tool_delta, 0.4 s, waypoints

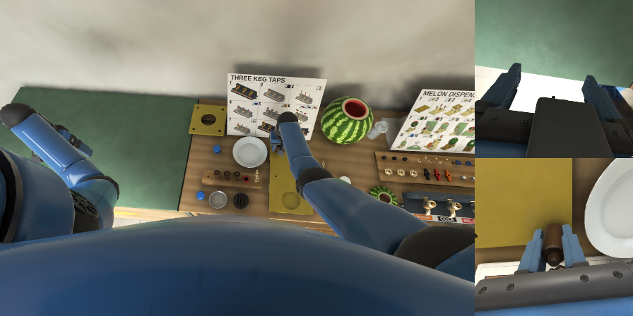R 189 906 455, 0 100 1, -100 0 -2, 27. L -601 717 344, 0 100 0, 100 0 -9, 94. Base. Camera 954, 0 91 41, 100 0 0

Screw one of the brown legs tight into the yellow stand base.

R499500500499499609495 L500500500 B500500500
